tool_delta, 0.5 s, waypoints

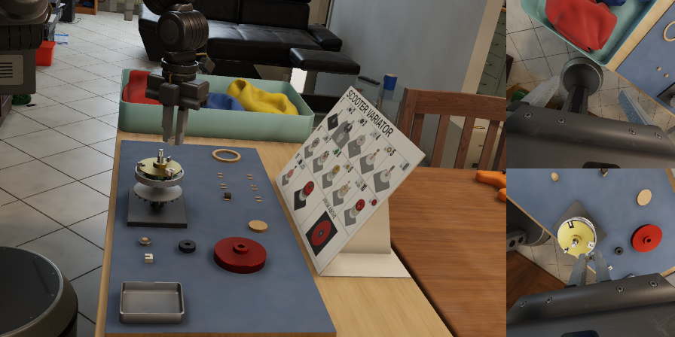R -100 428 1089, 0 100 0, 94 0 -35, 15. L -319 299 1623, 0 100 0, 52 0 -85, 110. Base. Camera 623, 5 40 92, 99 -13 0

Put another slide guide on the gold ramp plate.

R550468514500500500497 L500500500 B500500500
